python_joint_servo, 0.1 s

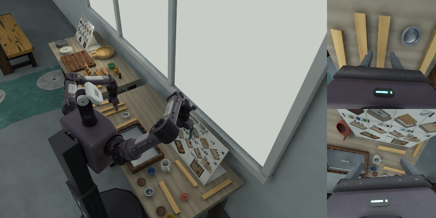R joints -24 141 29 106 -69 41 138, 463 -296 315, 0 0 -100, 0 -100 0, 110. L joints 99 60 -122 82 -66 8 -87, 497 420 49, 0 0 -100, -33 -94 0, 50. Torso joints 731. Base. Camera -346 -873 1440, 54 49 -69, 67 -75 -1
right.servo_j([-0.411, 2.455, 0.513, 1.857, -1.212, 0.718, 2.412])
right.gripper.move(0.110)
left.servo_j([1.728, 1.050, -2.137, 1.434, -1.148, 0.132, -1.522])
left.gripper.move(0.050)
torso.move(0.731)
base.move(0.000, 0.000, 0.000)

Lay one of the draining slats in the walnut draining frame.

left.servo_j([1.720, 1.047, -2.138, 1.428, -1.141, 0.132, -1.523])
